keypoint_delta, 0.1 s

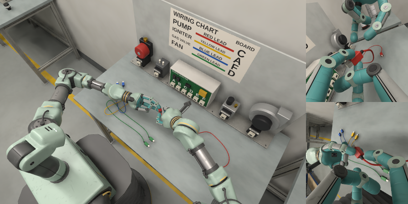R 27 776 423, -31 65 70, 22 76 -61, 36, tips 0 28 102, 21 13 147, -21 12 147. L -5 811 457, 91 2 -42, -42 -2 -91, 22, tips 0 -29 102, 14 -5 149, -14 -5 149. Base. Camera 1896, -3 85 52, 100 3 0

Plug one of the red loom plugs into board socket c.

R474524522523504506516497510t500500499i500500500m500500500 L500500501505500513493500486t500500499i489502496m511502495 B500500500
